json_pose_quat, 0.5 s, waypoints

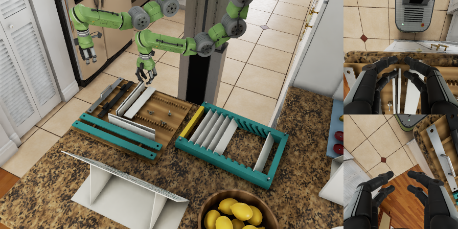R 433 -448 135, 0 0 -100, 53 85 0, 29, tips 18 -23 147, 18 23 147, -18 23 147, -18 -22 146. L 349 -149 52, -1 0 -100, -1 100 0, 13, tips 18 15 147, 18 -15 147, -18 -15 147, -18 15 147. Base. Camera 1399 477 1053, -63 -28 -72, -44 90 3
{"right": {"position": [0.433, -0.448, 0.135], "rotation": [0.002, 0.275, 0.961, 0.001], "gripper": 0.029, "thumb": [0.018, -0.023, 0.147], "index": [0.018, 0.023, 0.147], "middle": [-0.018, 0.023, 0.147], "ring": [-0.018, -0.022, 0.146]}, "left": {"position": [0.349, -0.149, 0.052], "rotation": [0.004, 0.006, -1.000, -0.001], "gripper": 0.013, "thumb": [0.018, 0.015, 0.147], "index": [0.018, -0.015, 0.147], "middle": [-0.018, -0.015, 0.147], "ring": [-0.018, 0.015, 0.147]}, "base": [0.000, 0.000, 0.000]}

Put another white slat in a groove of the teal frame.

{"right": {"index": [0.018, 0.023, 0.146], "middle": [-0.018, 0.023, 0.146], "ring": [-0.018, -0.023, 0.146]}, "left": {"position": [0.362, -0.150, 0.052], "rotation": [0.003, 0.005, -1.000, -0.001], "gripper": 0.014}}
